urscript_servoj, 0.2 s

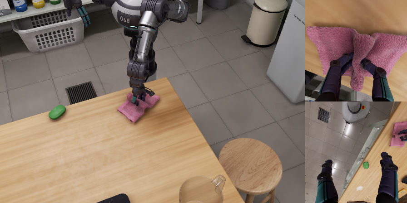R joints 156 10 40 72 -23 -94 -41, 325 -99 1078, 0 0 -100, 27 96 0, 83, tips 0 -50 96, 8 49 97, -8 49 97. L joints 127 -6 -4 80 10 -47 160, 404 170 819, 0 0 -100, 96 -27 0, 6, tips 0 11 97, 8 -6 97, -8 -6 98. Torso joints 217. Camera 1157 544 1784, -61 -25 -75, -39 92 0
servoj([2.7167, 0.1766, 0.6992, 1.2507, -0.4020, -1.6476, -0.7190]) # right
rq_move(0) # right
set_thumb([0.000, -0.050, 0.096]) # right
set_index([0.008, 0.049, 0.097]) # right
set_middle([-0.008, 0.049, 0.097]) # right
servoj([2.2184, -0.1020, -0.0736, 1.4042, 0.1692, -0.8272, 2.7877]) # left
rq_move(237) # left
set_thumb([0.000, 0.011, 0.097]) # left
set_index([0.008, -0.006, 0.097]) # left
set_middle([-0.008, -0.006, 0.098]) # left
set_torso([0.217])

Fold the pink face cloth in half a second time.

servoj([2.3179, -0.0827, -0.0640, 1.4350, 0.1702, -0.8712, 2.7495]) # left
rq_move(254) # left
set_thumb([0.000, -0.003, 0.090]) # left
set_index([0.008, 0.005, 0.092]) # left
set_middle([-0.008, 0.006, 0.092]) # left
